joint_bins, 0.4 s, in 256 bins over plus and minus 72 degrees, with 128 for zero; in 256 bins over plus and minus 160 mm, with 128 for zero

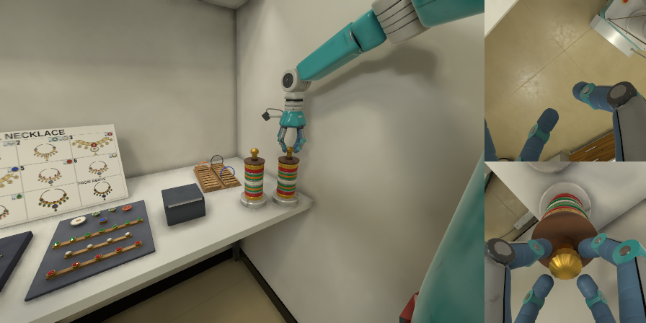R joints 79 79 -110 59 121 -64 84, 459 -632 1007, 0 0 -100, -15 -99 0, 36, tips 0 -25 123, 24 0 122, 0 25 122, -25 0 123. L joints 85 65 -51 97 -77 112 -45, 445 283 1258, 0 0 -100, -17 -99 0, 23, tips 0 18 123, 96 0 109, 0 -18 123, -96 0 109. Torso joints 560. Base. Head -46 21. Camera 141 -67 1194, 65 -67 -36, -72 -70 0

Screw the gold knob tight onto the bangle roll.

125 129 135 129 124 126 46 75 128 128 128 128 128 128 128 128 129 128 128 129 128 128 128 128 128 128 128 47 128 128 128 128 128 128 128 128 128 128 128 128 127 128 128 128 128 128
